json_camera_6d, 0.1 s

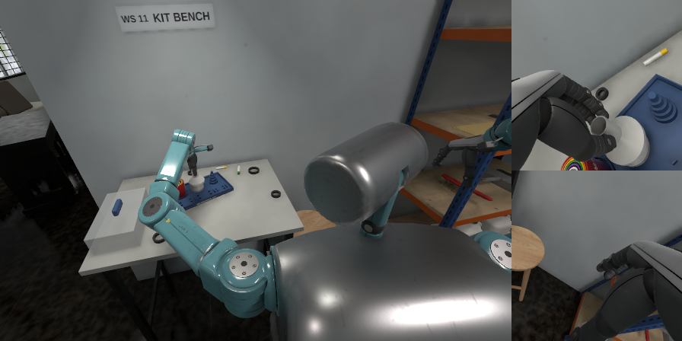R 586 5 682, 4 84 53, -7 -53 84, 96, tips 15 -12 123, 21 106 124, 4 106 125. L -265 1 979, 6 82 56, 40 50 -77, 19, tips 16 -29 124, 24 -64 126, 7 -62 125. Base. Camera 616, -4 -84 -53
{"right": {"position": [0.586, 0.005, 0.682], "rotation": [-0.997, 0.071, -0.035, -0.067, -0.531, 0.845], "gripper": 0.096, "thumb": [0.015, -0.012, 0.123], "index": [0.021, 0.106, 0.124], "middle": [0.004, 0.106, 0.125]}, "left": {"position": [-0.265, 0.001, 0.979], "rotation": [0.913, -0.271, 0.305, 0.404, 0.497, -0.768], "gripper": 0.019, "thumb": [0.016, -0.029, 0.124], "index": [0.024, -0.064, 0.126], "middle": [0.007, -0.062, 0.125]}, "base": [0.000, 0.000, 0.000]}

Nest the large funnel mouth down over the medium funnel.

{"right": {"position": [0.586, 0.005, 0.682], "rotation": [-0.997, 0.071, -0.035, -0.067, -0.530, 0.845], "gripper": 0.096, "thumb": [0.015, -0.012, 0.123], "index": [0.021, 0.106, 0.124], "middle": [0.004, 0.106, 0.125]}, "left": {"position": [-0.266, 0.002, 0.979], "rotation": [0.913, -0.271, 0.305, 0.404, 0.497, -0.768], "gripper": 0.004, "thumb": [0.016, -0.035, 0.123], "index": [0.023, -0.061, 0.125], "middle": [0.006, -0.059, 0.124]}, "base": [0.000, 0.000, 0.000]}
